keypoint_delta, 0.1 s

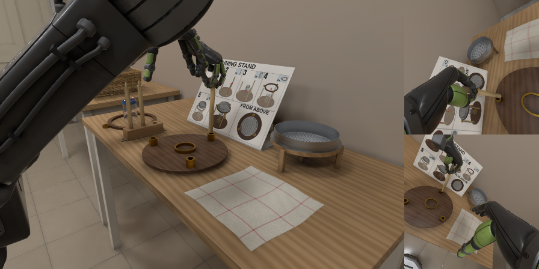R -65 94 593, 0 100 0, 82 0 58, 96, tips 15 -12 123, 21 106 124, 4 106 125, -13 107 122, -28 104 102. L 27 177 880, 6 99 11, -97 3 26, 0, tips 13 -41 123, 22 -47 122, 5 -65 128, -10 -43 57, -21 -41 52. Base. Camera 395, 0 38 93, 100 1 0

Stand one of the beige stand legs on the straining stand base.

R500501500 L495504493509498512500498514t502496499i502493503m500513495r500500500l500500500
